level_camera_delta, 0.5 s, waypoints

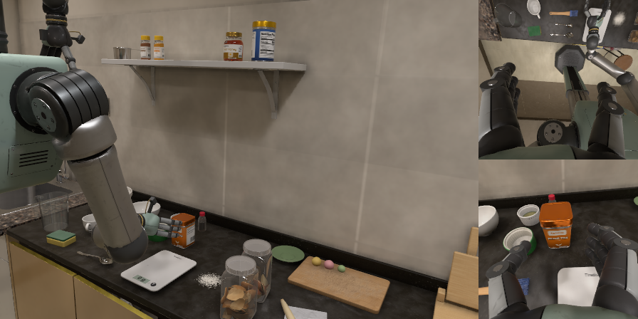R -255 568 1260, 48 39 79, 85 0 -52, 91, tips 0 -55 145, 23 54 147, 0 53 147, -23 53 147. L -566 24 1164, 0 100 0, 85 0 -53, 126, tips 0 76 145, 23 -74 147, 0 -74 147, -23 -74 147. Camera 1488, 1 23 97, 100 -4 0

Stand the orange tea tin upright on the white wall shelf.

R547545578500500500500t500500500i500498500m500500500r500499500 L500500501
